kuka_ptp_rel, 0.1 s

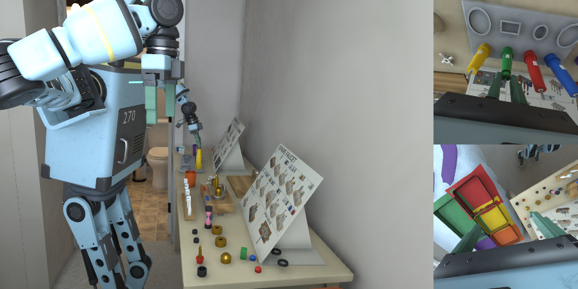R joints 122 77 -84 110 -74 115 -143, 337 -428 1232, 0 0 -100, 0 100 0, 110. L joints 38 118 -78 119 85 -23 18, 210 586 938, 30 4 -95, -13 99 0, 19. Torso joints 515. Base. Camera 549 -1049 1317, -14 97 -22, 99 15 4

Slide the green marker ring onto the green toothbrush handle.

R: PTP_REL {A1 -0.04, A2 -0.01, A3 -0.03, A4 -0.05, A5 -0.03, A6 -0.02, A7 -0.05}
L: PTP_REL {A1 1.34, A2 0.23, A3 -2.16, A4 0.47, A5 -4.59, A6 2.21, A7 3.44}
L: GRIP(0.0)
